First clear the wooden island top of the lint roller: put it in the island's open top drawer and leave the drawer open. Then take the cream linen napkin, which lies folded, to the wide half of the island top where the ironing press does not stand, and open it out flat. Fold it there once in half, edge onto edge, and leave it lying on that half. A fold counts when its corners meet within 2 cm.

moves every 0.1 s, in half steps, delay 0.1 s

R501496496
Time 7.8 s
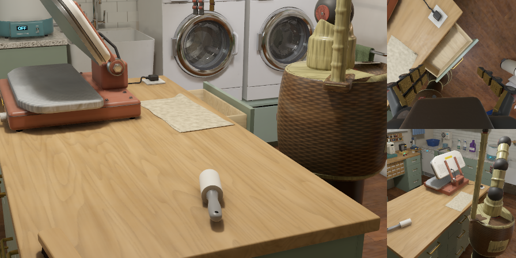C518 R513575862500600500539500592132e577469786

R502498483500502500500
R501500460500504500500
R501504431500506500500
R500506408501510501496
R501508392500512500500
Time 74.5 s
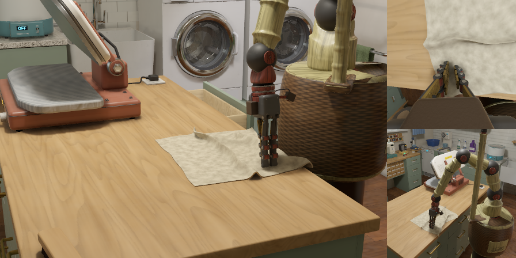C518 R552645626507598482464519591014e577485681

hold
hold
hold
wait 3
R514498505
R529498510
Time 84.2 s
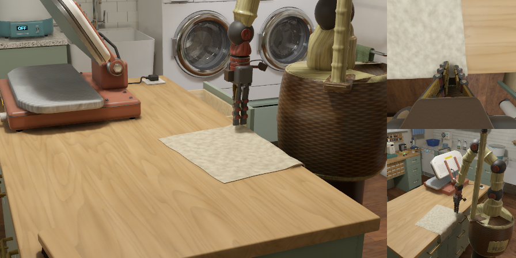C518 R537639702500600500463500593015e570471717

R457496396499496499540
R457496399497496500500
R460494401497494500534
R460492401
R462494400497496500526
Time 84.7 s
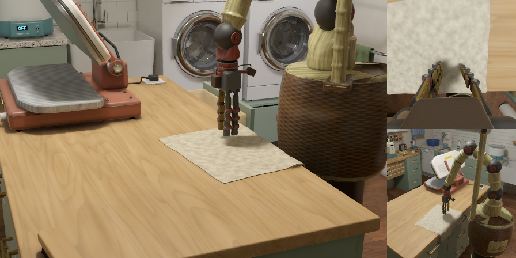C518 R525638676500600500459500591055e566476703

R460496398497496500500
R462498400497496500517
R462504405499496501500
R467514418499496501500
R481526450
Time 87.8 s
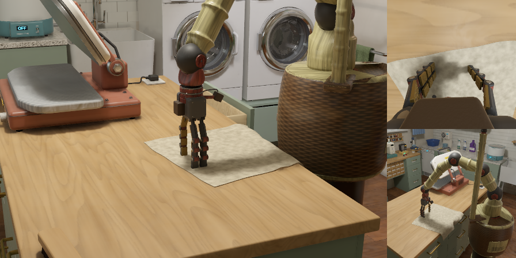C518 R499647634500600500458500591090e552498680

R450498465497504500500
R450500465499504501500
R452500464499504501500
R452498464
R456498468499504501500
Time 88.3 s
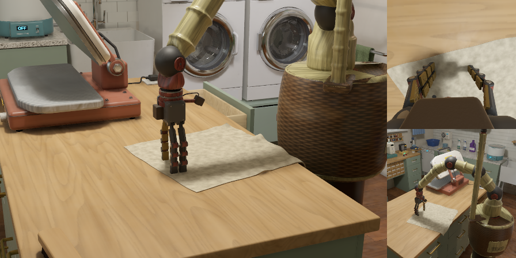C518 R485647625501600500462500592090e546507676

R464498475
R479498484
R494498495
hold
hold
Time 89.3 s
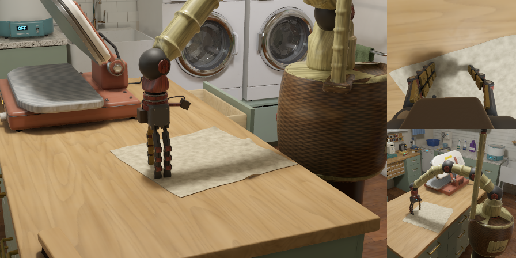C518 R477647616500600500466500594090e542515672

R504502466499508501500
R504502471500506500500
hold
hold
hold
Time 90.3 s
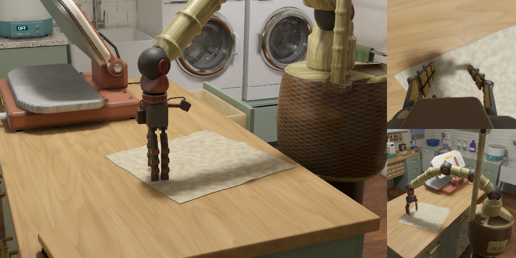C518 R477643608500600500472500596090e544516669

R533444576500530500500
R536458588500536497487
R539468590500538497500
R538470589501538499488
R539468590501538499500
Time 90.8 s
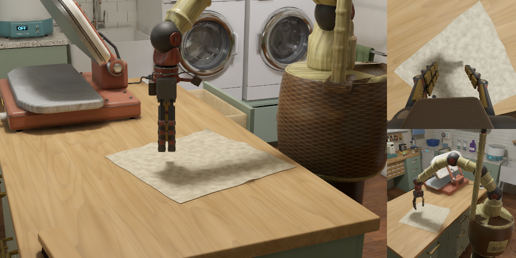C518 R484630626500600499498501600072e550496681

R541470592501538499500
R541474592501538499500
R542482593501538499500
R542490593501538499500
R544498594501538499500
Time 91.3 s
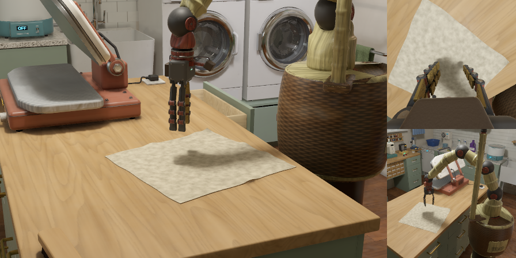C518 R494624650499600499532502595066e558482695

R547508594503538497500
R548514596503538500500
R548522596503538500500
R548526596501538499500
R546526591501536499500
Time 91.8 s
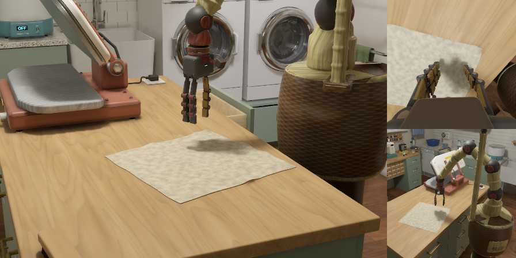C518 R506627674499600499563501578066e563475707

R543524583501534499500
R535516562501526501500
R524512541503516500500
R512502519
R505500507501502499500
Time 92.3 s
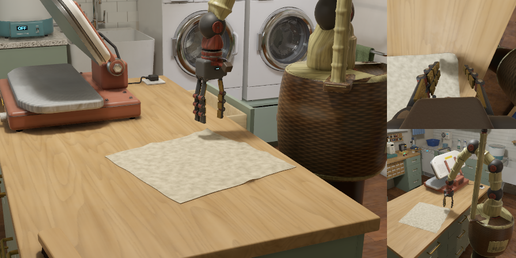C518 R515633692500600499581501559066e565473714

hold
hold
R499520501499498501500
R496542502499496501500
R494550503499496501500
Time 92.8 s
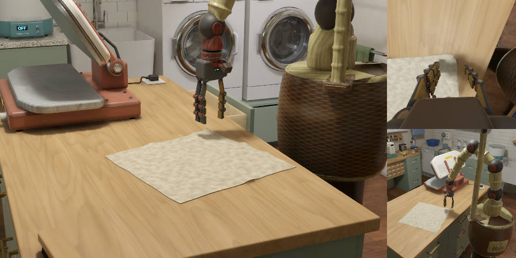C518 R515635693500600500581500559066e563474714

R493538502500496503500
R499520501
hold
R504496501499500501500
hold
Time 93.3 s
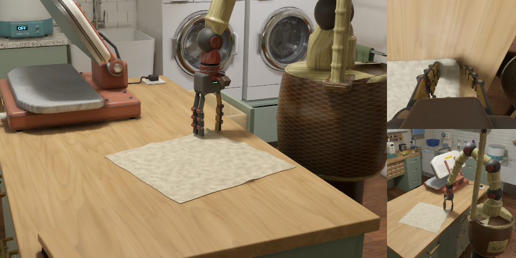C518 R514644693499600500579501561066e558480712

hold
hold
R501500501
R501504501
R501508501
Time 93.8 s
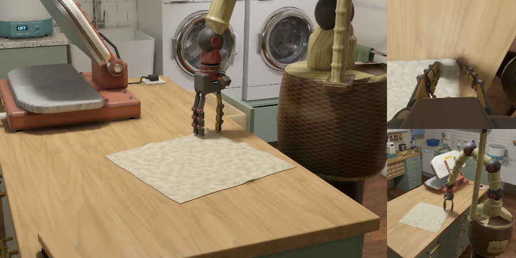C518 R514644693499600499579501561066e557480712

R501508501
R501508501
R503496500
hold
R501498501
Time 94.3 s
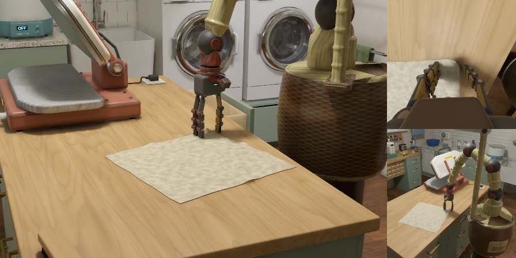C518 R514646693499600499579501561066e556481712

hold
hold
hold
R501500501500500500460
R501502501500500500460
R503502500500500500460
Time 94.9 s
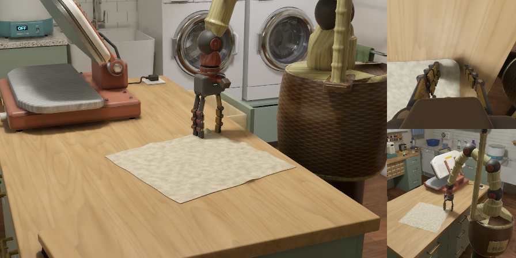C518 R514646693499600499579501561066e556481712

hold
hold
R501502501500500500460
R501504501500500500460
R504504501500500500490
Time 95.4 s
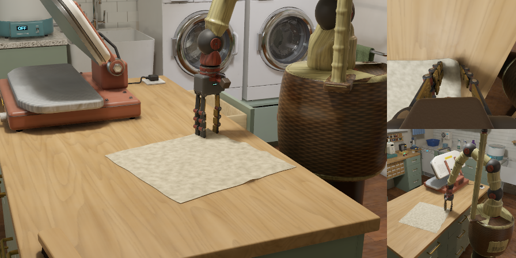C518 R513645693499600499579502561043e556481712

R507504504500500500490
R509504505501500499490
R507502504501500499491
R506502503501500499491
R506502503501500499493
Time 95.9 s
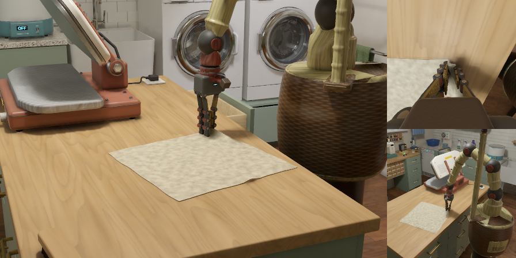C518 R513646693498600499579502561012e556481712

hold
R504500501500500500495
hold
hold
hold
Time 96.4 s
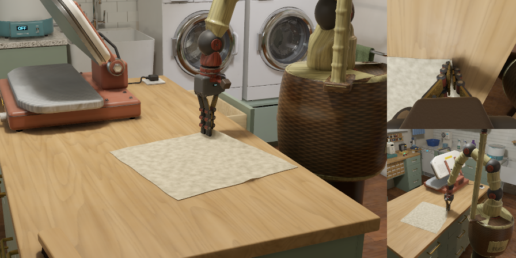C518 R513646693498600499579502561002e556482711

hold
hold
R491478492
R476454478500500497500
R459434465
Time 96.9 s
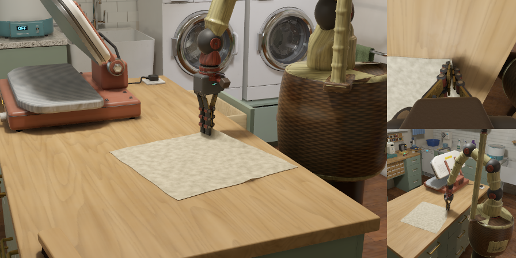C518 R512644692498600499579502561002e557481711

R449430458501500499500
R440434453
R434440448
R433450446
R430454444
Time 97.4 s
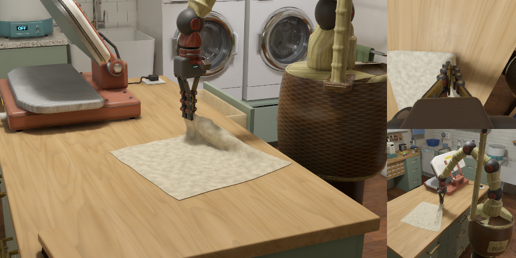C518 R497628680500600500579500561002e558477709

R428462442
R424470441
R424486441
R425502440
R428518442
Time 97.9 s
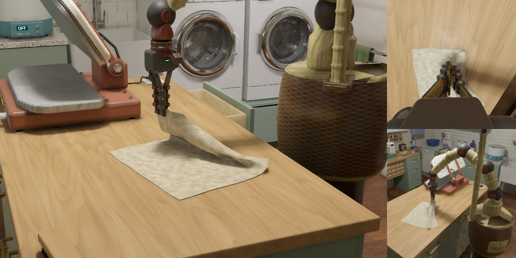C518 R476622665500600500579499561002e550483703

R434528448
R450526460
R466516472
R487504488
hold
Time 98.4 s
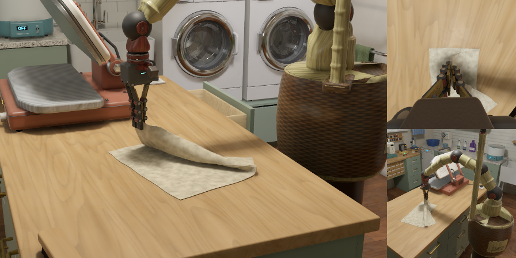C518 R462628654500600500579500561002e539497695

R503496503
hold
hold
hold
hold
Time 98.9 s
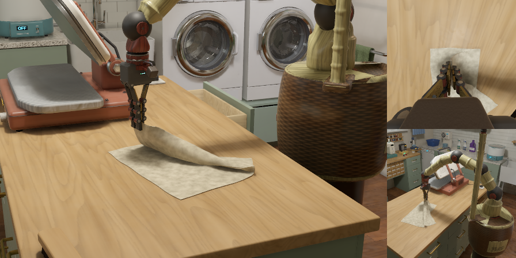C518 R462628654500600500579500561002e539498695

hold
hold
hold
hold
hold
R490512499
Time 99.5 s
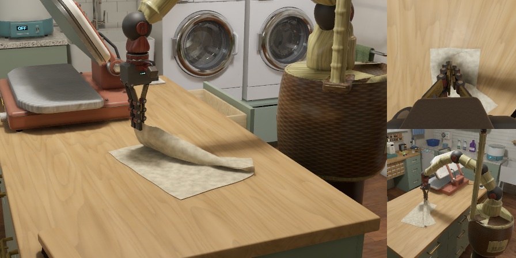C518 R462628654500600500579500561002e539498695

R476528497
R466542496
R463544496
R470536497
R480524498499500501540
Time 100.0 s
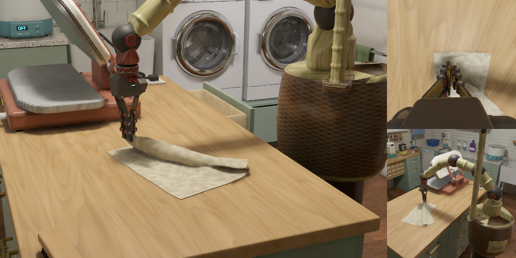C518 R454638653501600500579499561002e533507693

R492508500499500501540
R500502500500500500540
R503496500501500501540
R504496501501500501540
R503496503499500501540
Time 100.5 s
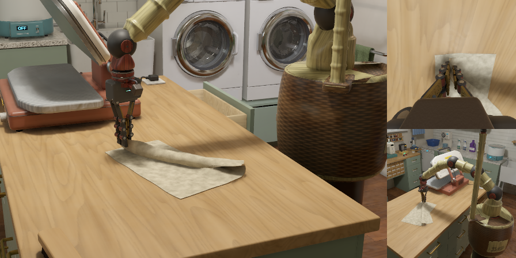C518 R452640652500600501579499561010e530512693

R501496501499500501540
R503496503500500500534
hold
R503496500
hold
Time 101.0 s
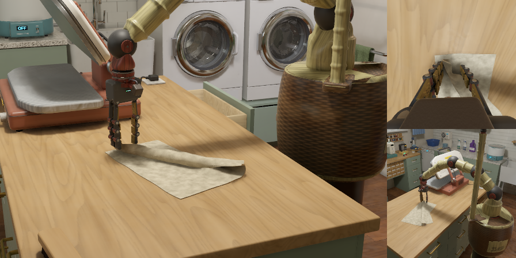C518 R452640652500600500579500561053e531511693

hold
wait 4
R506494503
hold
hold
hold
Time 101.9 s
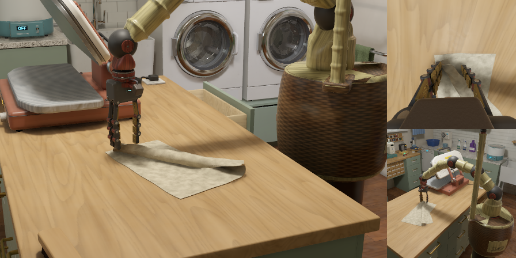C518 R452640652500600500579500561055e531511693

R501496501
hold
R503492503500500500503
R504468501
R508440500499500501505
R531422496
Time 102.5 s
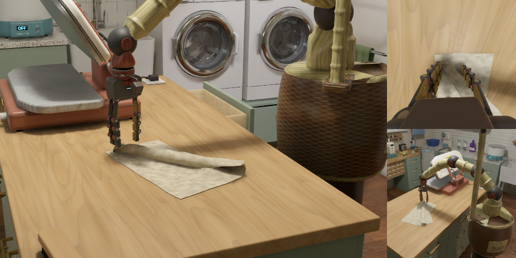C518 R452637652500600500579500561055e531510693

R561424493500500500506
R589442489
R604462487
R614478485
R614480482500500497503
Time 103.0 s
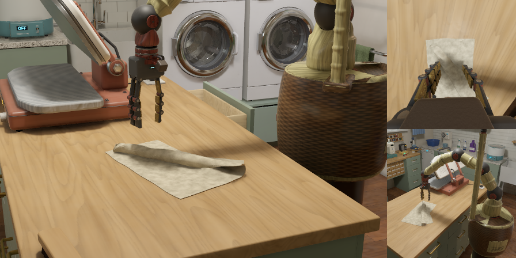C518 R471623650499600500579501561062e544492694

R614484482
R615488481
R615494481
R614500479500498500500
R612506478
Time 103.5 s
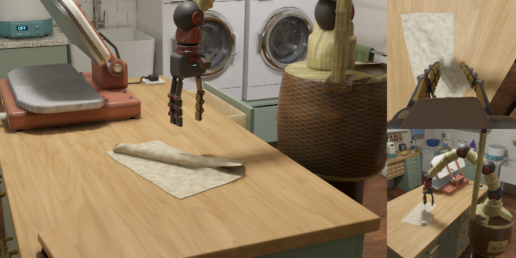C518 R500620644499600500579501561065e561480693

R612510475
R609514475499498499500
R607520476
R595536479499498499500
R576550483
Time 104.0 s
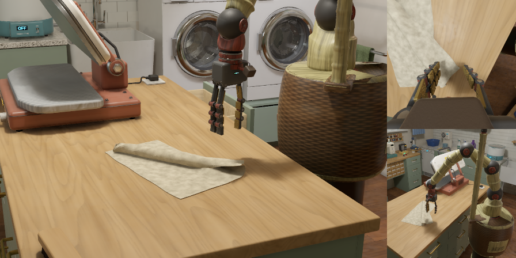C518 R528625637498600499578502563065e574476690

R543552491
R515544498
R501524501
hold
hold
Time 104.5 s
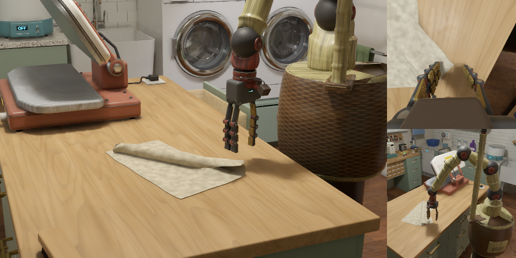C518 R535636636499600499578501563065e575480684

R504496501500498500500
hold
R503498500500500500500
R500500500
R497514494500506500500
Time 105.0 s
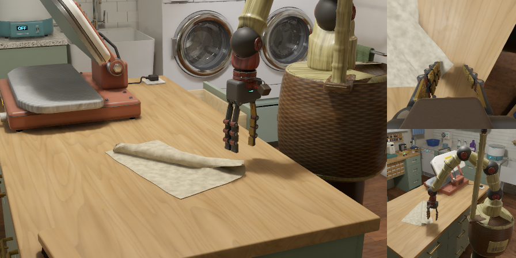C518 R535636635499600499577501563065e575481684

R490530488500512500500
R489536485500512500500
R491530486499510501500
R495516493
hold
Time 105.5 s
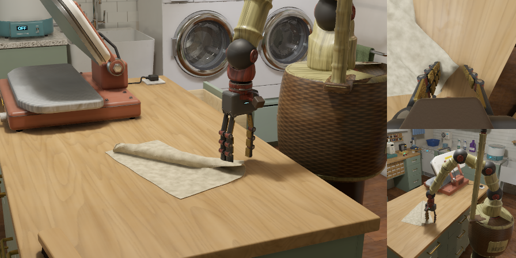C518 R532644632499600499582501557065e571486680

hold
hold
hold
hold
R503500500
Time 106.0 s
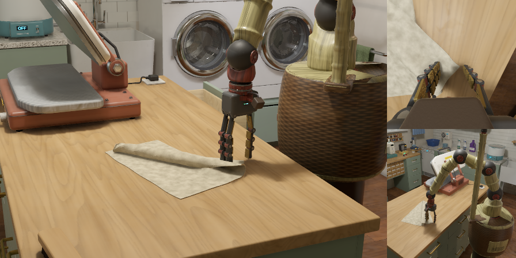C518 R532644632499600499582502557065e571487679

R504504501
R504508501
R503508503
R501508501
R501508501
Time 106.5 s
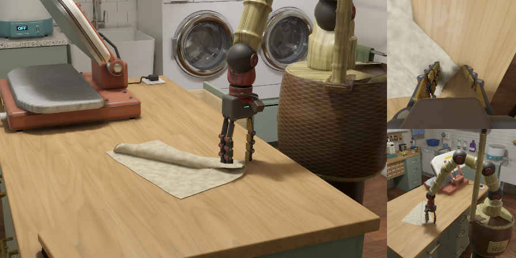C518 R532646632499600499582501557065e570488678

R501496501
hold
hold
hold
hold
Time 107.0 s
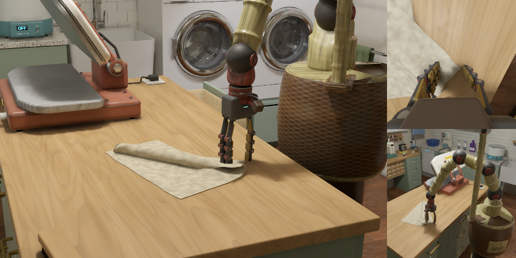C518 R532646632499600499582501557065e570488678

hold
R504500501500500500460
R503502500500500500460
R503502500500500500460
hold
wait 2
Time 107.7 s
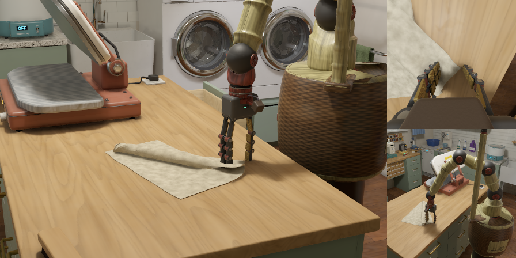C518 R532646632499600499582501557063e570488678

R501502501500500500460
R503504503500500500490
R504504504500500500490
R506504505501500499490
R506504505501500499490
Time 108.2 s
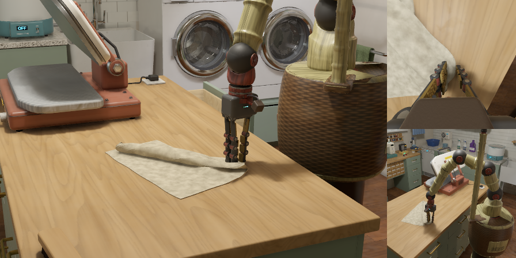C518 R532646632498600499582502557021e570488678

R504502504501500499490
R506502505501500499490
R504502504500500500493
hold
hold
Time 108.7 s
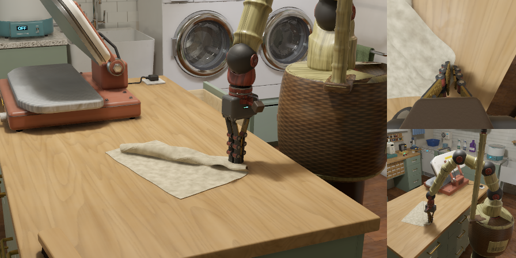C518 R532646632498600499582502557003e570488678

R504500501501500499495
hold
hold
hold
hold
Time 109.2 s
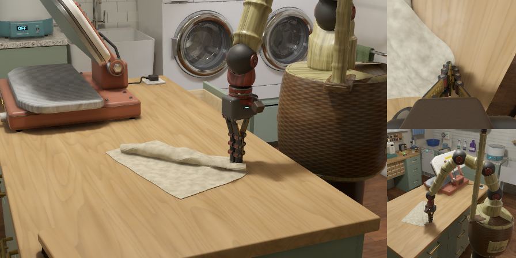C518 R532646632499600500582501557000e570489678

hold
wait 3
R503482503500500500527
R503466503500500500540
R501460501499500501540
R503468503500500500540
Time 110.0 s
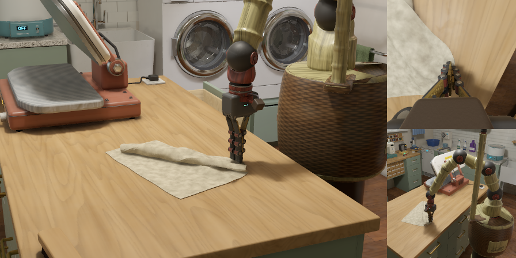C518 R532643632499600499582501557000e571487679

R501480501500500500540
R501490499500500500540
R503498500500500500540
R503498500500500500536
hold
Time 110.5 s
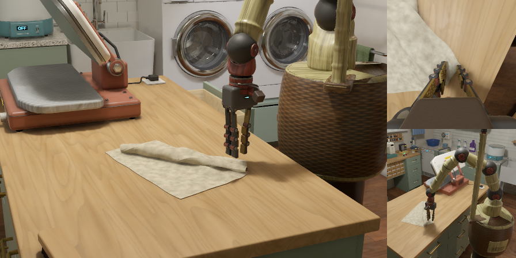C518 R532639632499600499582501557033e572484681

hold
R503496503
hold
R502500504500492500500
R500502506500484500494
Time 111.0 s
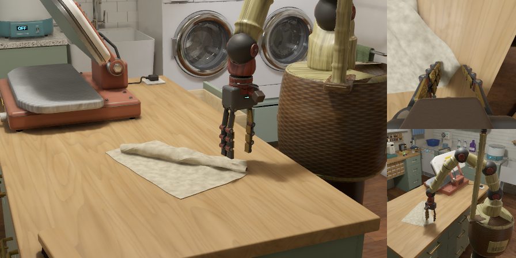C518 R532639632499600499582501557060e572484681

R499506507500476500500
R499506507500470500491
R500508508500466500500
R500506508500466500488
R500506508500468500500
